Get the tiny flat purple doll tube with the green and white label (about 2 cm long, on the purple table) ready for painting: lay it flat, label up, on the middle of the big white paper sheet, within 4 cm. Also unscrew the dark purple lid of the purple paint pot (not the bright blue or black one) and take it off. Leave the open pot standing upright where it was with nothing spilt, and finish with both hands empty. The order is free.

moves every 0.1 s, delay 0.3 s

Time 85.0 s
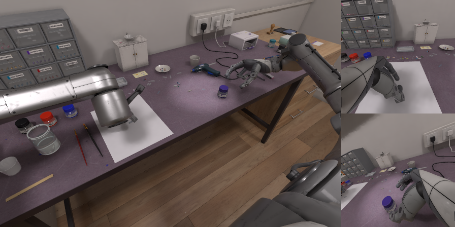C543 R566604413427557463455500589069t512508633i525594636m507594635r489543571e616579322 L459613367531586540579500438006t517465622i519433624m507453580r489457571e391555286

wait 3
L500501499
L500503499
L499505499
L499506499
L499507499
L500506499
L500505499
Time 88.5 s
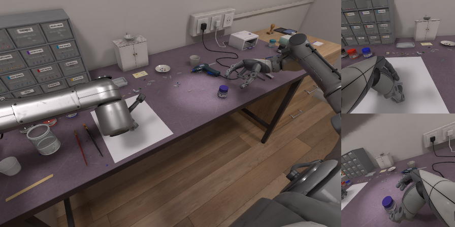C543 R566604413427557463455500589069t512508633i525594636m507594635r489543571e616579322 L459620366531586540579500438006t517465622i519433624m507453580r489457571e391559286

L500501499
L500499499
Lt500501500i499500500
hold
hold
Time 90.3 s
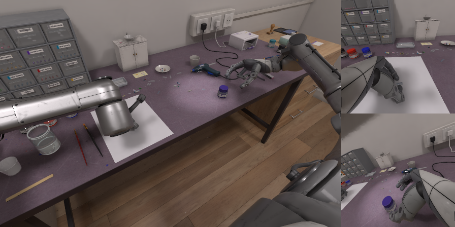C543 R566604413427557463455500589069t512508633i525594636m507594635r489543571e616579322 L459621366531586540579500438007t517466622i518433623m507453580r489457571e391559286

hold
Lt500497500i500503500
Lt501495500i501505500
Lt501495500i501505500
Lt501495500i501505500
Lt501495500i500505500
Lt501495500i500505500
Lt501496500i500505500
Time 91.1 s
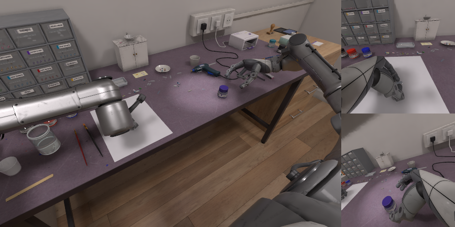C543 R566604413427557463455500589069t512508633i525594636m507594635r489543571e616579322 L459621366531586540579500438000t518461622i519437624m507453580r489457571e391559286

Lt500499500i500501500
Lt500497499i500503499m500500498r500500498
Lm500500497r500500497
Lt501496499
Lm500500498r500499498
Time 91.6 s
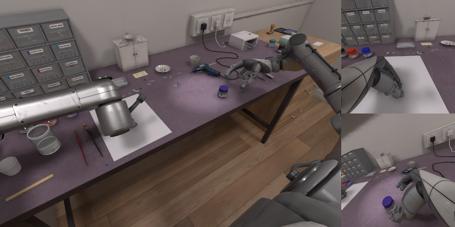C543 R566604413427557463455500589069t512508633i525594636m507594635r489543571e616579322 L459620366531586540579500438000t518457623i519441624m507453580r489457571e391559286

hold
hold
hold
hold
L500500498
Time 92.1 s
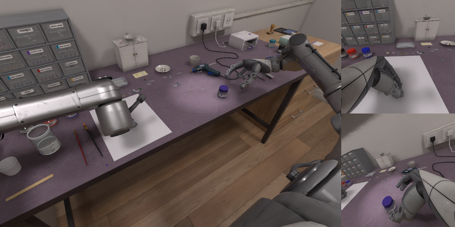C543 R566604413427557463455500589069t512508633i525594636m507594635r489543571e616579322 L459620366531586540579500438000t518457623i519441624m507453576r489456568e391559286

hold
hold
L499500499
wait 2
L500499499
hold
L500497499
L500496499
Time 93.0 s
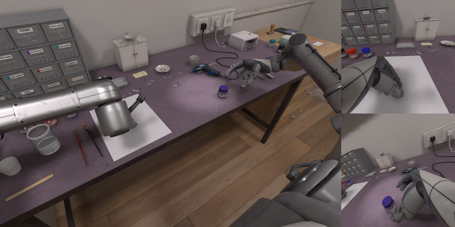C543 R566604413427557463455500589069t512508633i525594636m507594635r489543571e616579322 L459620366531586540579500438000t518457623i519441624m507453576r489456568e391559286

L499495499
L499495499
L500495499
L500496499
L500497498
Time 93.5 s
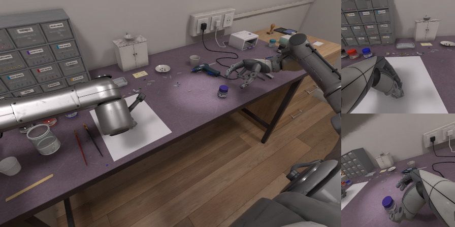C543 R566604413427557463455500589069t512508633i525594636m507594635r489543571e616579322 L459619366531586540579500438000t518457623i519441625m507453576r489456568e391559286

hold
hold
hold
L500499499499500500500
L500498500498501501500
L500498500497502503500
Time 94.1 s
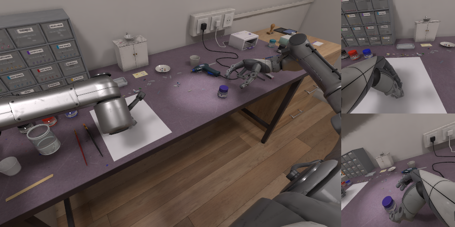C543 R566604413427557463455500589069t512508633i525594636m507594635r489543571e616579322 L459618366531586540579500438000t518457623i519441625m507453576r489456568e391558286

L500497499496503504500
L500497499495504505500
L500497500494505506500
L500497500493505506500
L500497500493505506500i501504498m500500499r500500499
